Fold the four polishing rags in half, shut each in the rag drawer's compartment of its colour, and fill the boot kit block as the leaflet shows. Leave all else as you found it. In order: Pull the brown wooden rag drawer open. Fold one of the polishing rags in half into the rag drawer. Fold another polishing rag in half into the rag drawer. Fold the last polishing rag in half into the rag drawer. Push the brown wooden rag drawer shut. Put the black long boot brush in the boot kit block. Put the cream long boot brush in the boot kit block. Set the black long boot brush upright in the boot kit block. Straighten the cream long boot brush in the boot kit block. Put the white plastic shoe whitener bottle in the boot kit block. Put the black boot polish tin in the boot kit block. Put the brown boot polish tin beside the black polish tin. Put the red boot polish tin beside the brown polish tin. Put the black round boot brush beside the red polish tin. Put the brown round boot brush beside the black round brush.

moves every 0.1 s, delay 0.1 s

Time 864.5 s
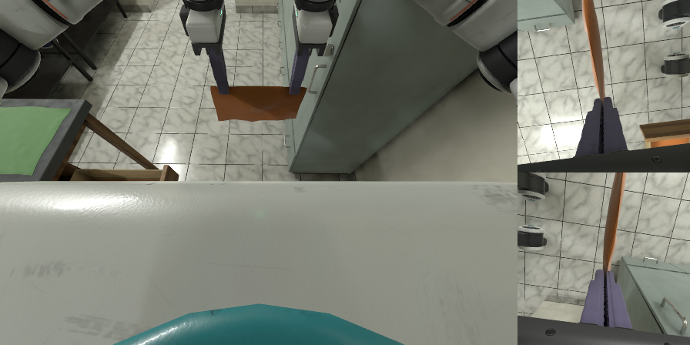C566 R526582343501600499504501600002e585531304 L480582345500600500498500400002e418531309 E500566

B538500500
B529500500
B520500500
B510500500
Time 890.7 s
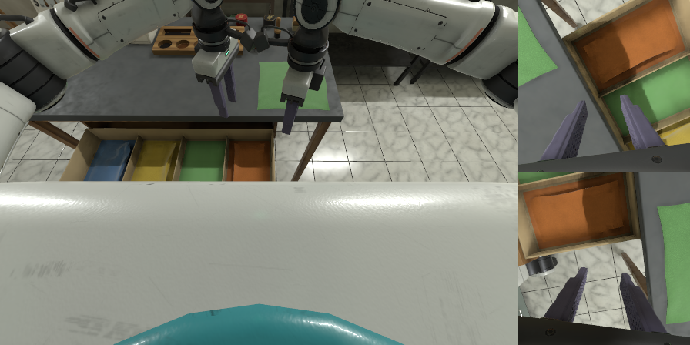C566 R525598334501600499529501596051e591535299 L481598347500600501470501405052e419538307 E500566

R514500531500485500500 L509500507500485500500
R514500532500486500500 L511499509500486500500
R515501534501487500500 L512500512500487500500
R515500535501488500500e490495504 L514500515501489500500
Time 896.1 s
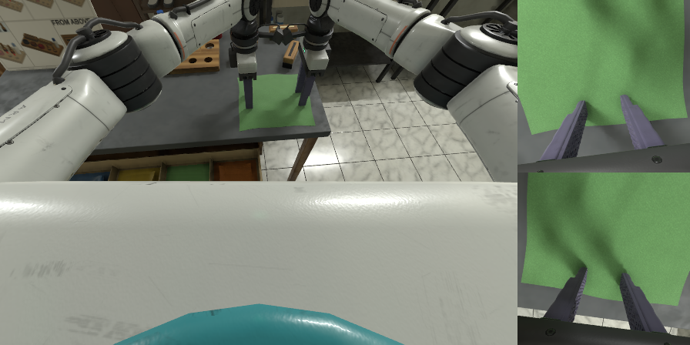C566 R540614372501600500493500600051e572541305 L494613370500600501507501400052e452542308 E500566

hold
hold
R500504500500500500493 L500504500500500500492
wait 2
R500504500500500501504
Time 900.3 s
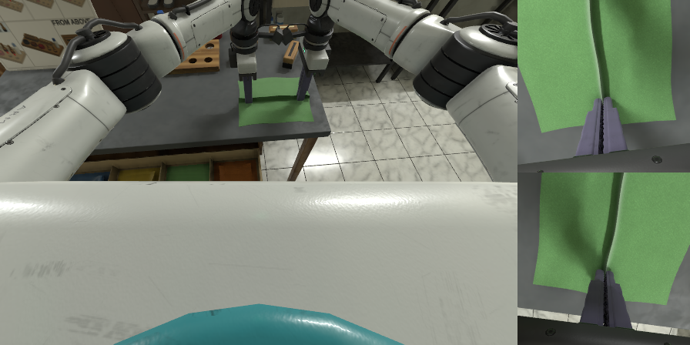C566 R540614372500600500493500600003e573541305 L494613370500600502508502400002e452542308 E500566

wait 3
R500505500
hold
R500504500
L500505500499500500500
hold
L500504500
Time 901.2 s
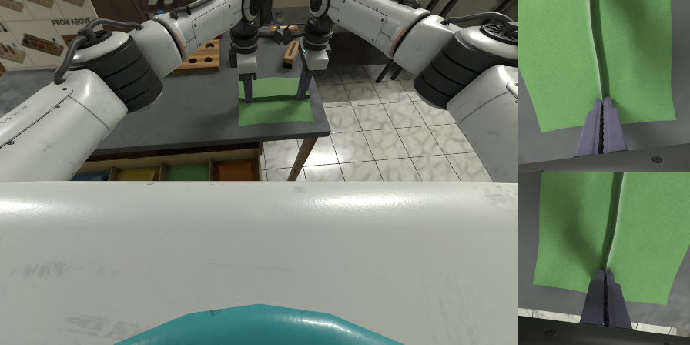C566 R540614372500600500493500600003e573541305 L494613370500600501508501400002e453542308 E500566

hold
R500505500
hold
R500504500
hold
hold
hold
hold
hold
hold
hold
R500505500
hold
R500504500
hold
hold
hold
hold
hold
hold
hold
R500505500
hold
R500504500
hold
L500505500
hold
L500504500
hold
R500505500
hold
R500504500
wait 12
R501502500 L500502500
R501499500 L500499499
R500493499 L500493499500501500500
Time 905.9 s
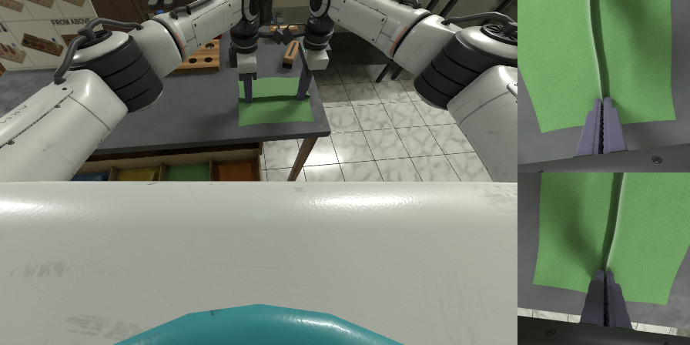C566 R540614372500600500493500600003e573541304 L494613369500600501507501400002e452542308 E500566

R500486499500501500500 L500486499
R500480498 L500480498500501500500
R500477497 L500477497
R500475496500501500500 L500475496500501500500
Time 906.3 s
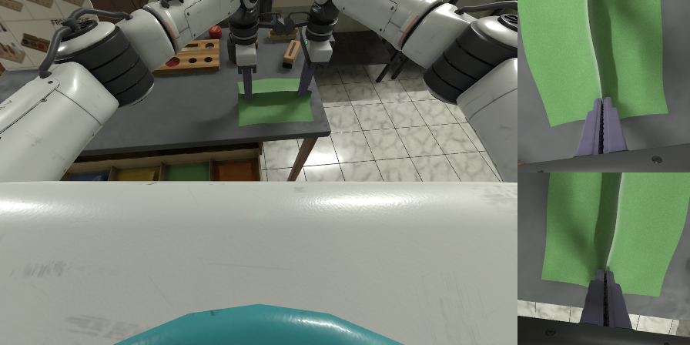C566 R540606371500600500494500600003e575537304 L495605369500600501506501400002e449539308 E500566

R501474493 L501474494499502500500
R501474491 L501473491
R501475489499501500500 L502474488
R501476486 L501476487
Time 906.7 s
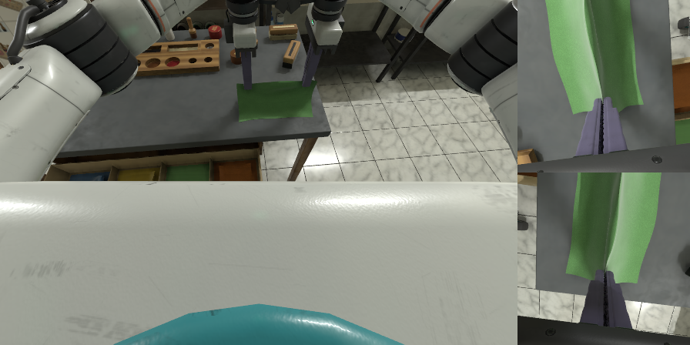C566 R540594367500600500495500600003e580532304 L495594365500600501504501400002e445534309 E500566

R500478484 L500478484
R498481481e514489496 L498482482500501500500e482493501
R496484480500501500500 L497485481500502500500e481494500
R494488477500502500500 L494489480499502500500e481497499
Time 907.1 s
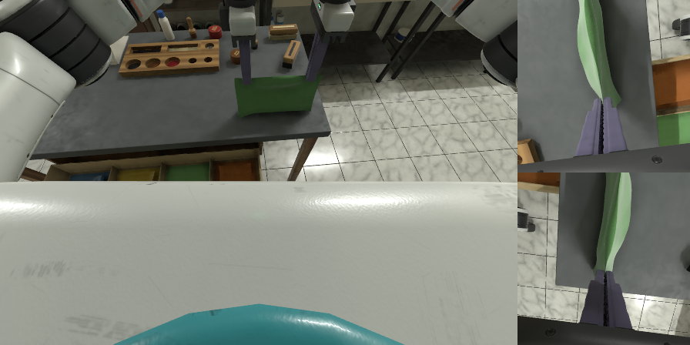C566 R539585359501600500496500600003e586528301 L494585357500600502503502400002e437531310 E500566

R493491476499503500500 L493492480499502500500
R492494476499503500500 L492494481499502500500
R491497478499502500500 L491496481499503500500
R492498481499502500500 L492498484
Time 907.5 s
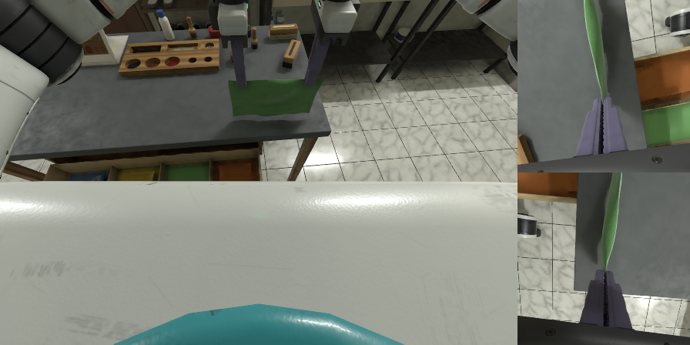C566 R536582349501600500500500600003e590528300 L490582349500600501499501400002e429531309 E500566

R494498485499502500500 L493498488499502500500e487496498
R496499489 L496499492e491493498
R497500493e500499500 L498499495e494494499
L499500497e496498499
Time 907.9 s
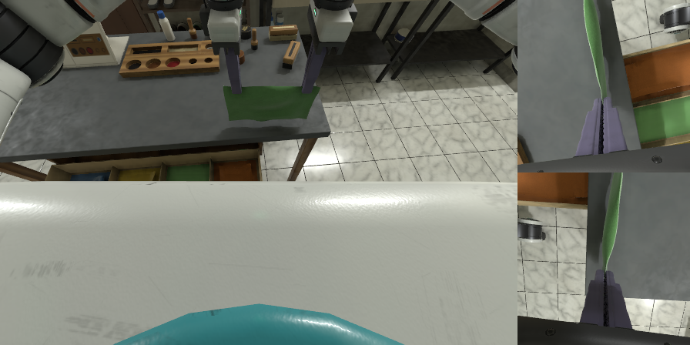C566 R533582344501600500502500600003e592528299 L488582345500600501498501400002e424530308 E500566

Le498499499
L500500500
hold
hold
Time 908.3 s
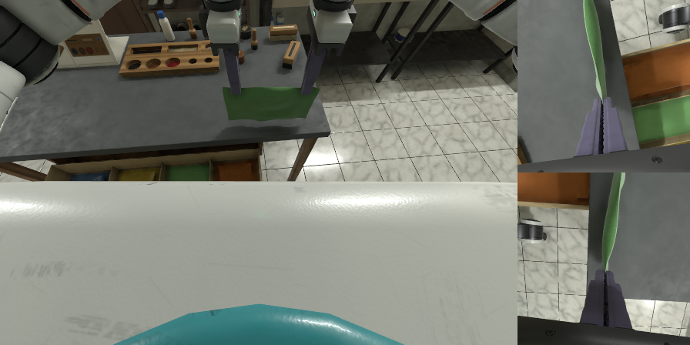C566 R533582344501600499502501600003e592528299 L488582345500600500498500400002e424530308 E500566

hold
hold
B498500498
B492500491
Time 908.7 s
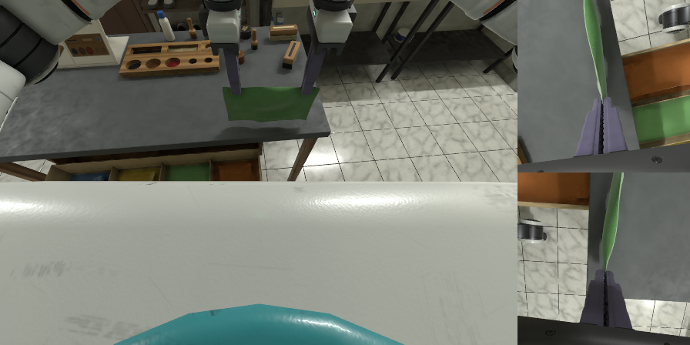C566 R533582344501600499502501600003e592528299 L488582345500600500498500400002e424530308 E500566

B482500479
R501499498 B470501466
L501499499501501500500 B459502454
R501499499501501500500 L501499499 B450503444
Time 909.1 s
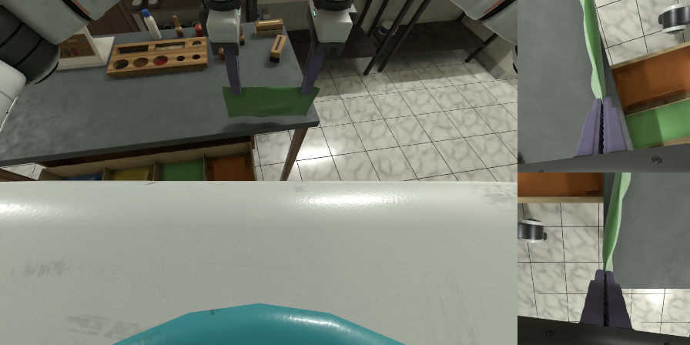C566 R533582343501600499502501600003e592528299 L488582345500600500497500400002e424530308 E500566

R501499499 B443503436
B439503431
L501499499 B437504428
B437505427
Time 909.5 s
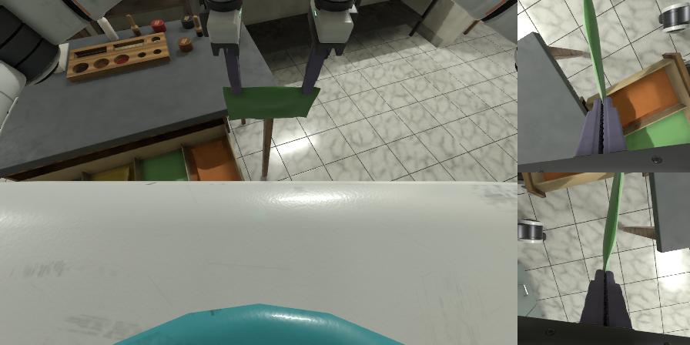C566 R534582344501600500503500600003e592528299 L488582345500600501497501400002e424530308 E500566

B439505429
B443504434
R500500501499500500500 L499501501 B449503441
L499501501 B456502451
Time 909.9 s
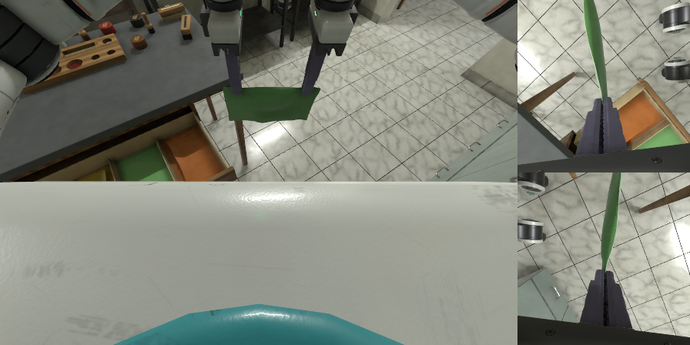C566 R534582344500600500503500600003e592528299 L488582345500600501497501400002e424530309 E500566

R499501501 B466501462
B477500473
R499501501 L499501501 B489500486
R498501501 L498501501 B498500499
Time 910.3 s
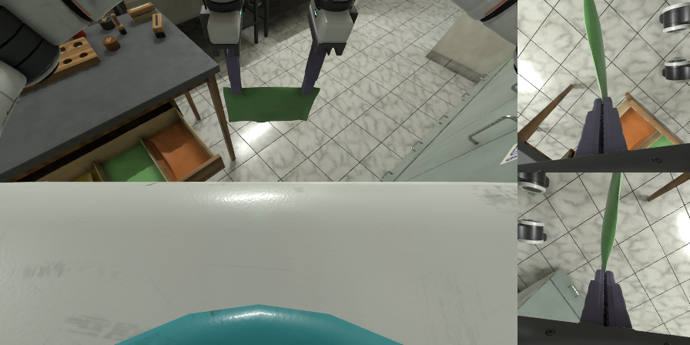C566 R533582344500600500503500600003e592528299 L488582345500600501497501400002e424530309 E500566

B501500508
B501500515
R501499500 B500500522
B499500530
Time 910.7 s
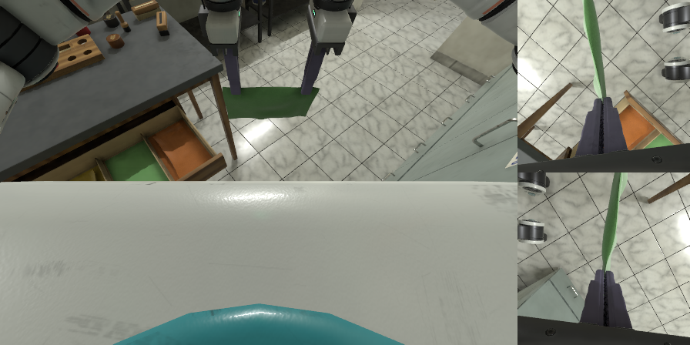C566 R533582344500600499503501600003e591528299 L488582345500600501497501400002e424530308 E500566

R499500501 L499500500 B499500537
R499500500 B499500543
L499500500 B500500549
B500500555
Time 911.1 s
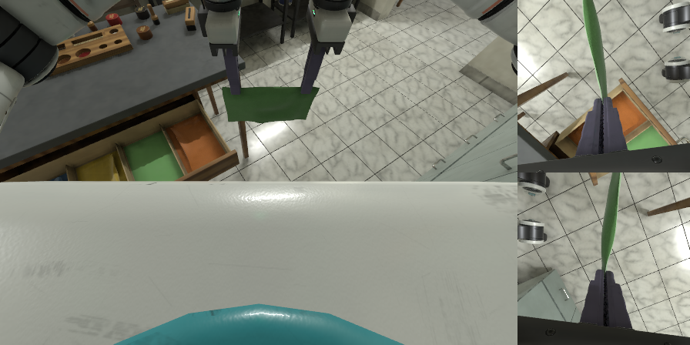C566 R533582344500600499503501600003e591528299 L488582345500600501497501400002e424530308 E500566

R499500500 L499500500500499500500 B500500560
R499500500 B500500565
R500500500501499500500 B500500569
R500500500 B500500573
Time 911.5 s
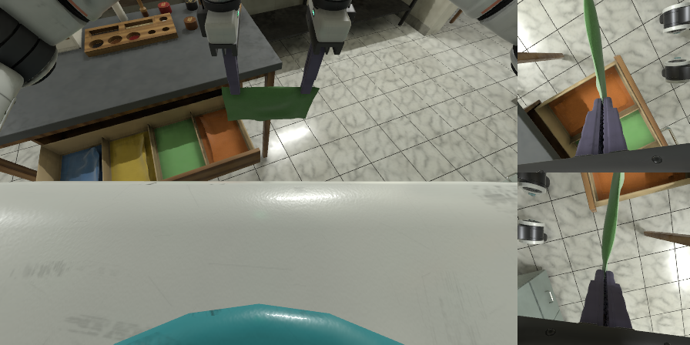C566 R533582344501600500502500600003e591528299 L487582345500600501498501400002e423530308 E500566

B500500576
B500500579
B500500581
B500500582
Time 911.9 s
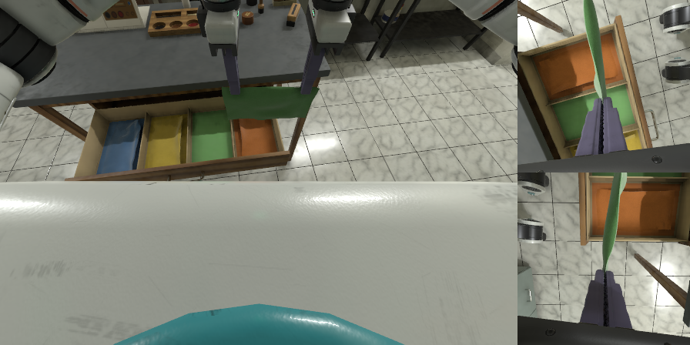C566 R533582344501600500502500600003e591528299 L487582345500600501498501400002e423530308 E500566

B500500582
B500500581
B500500581
B500500580
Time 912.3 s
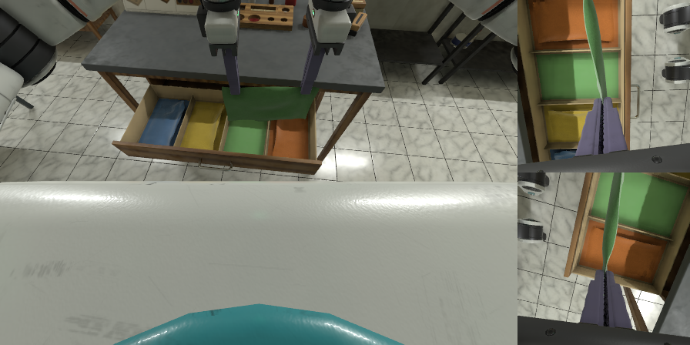C566 R533582344501600500502500600003e591528299 L487582345500600501498501400002e423530308 E500566

B500500578
B500500574
R500500500 L500500500 B500500571
B500500567
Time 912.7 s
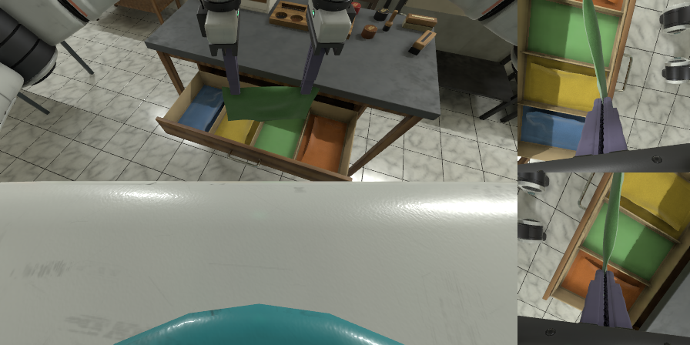C566 R533582344501600500502500600003e591528299 L487582345501600501498501400002e423530308 E500566

B500500563
B500500557
B500500552
R501500500 L501500500 B500500546
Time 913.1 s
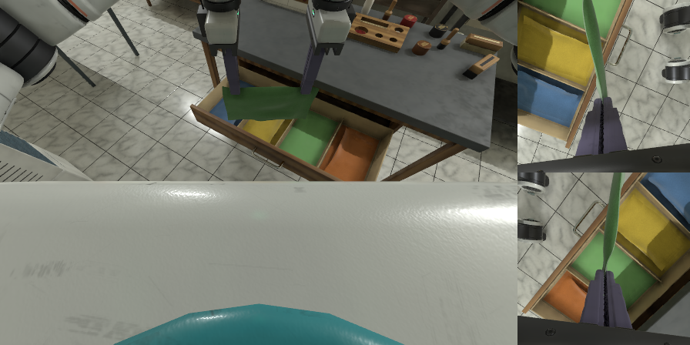C566 R533582344501600500502500600003e591528299 L487582345501600501498501400002e423530308 E500566

B500500539
B500500532
B500500526
B500500519
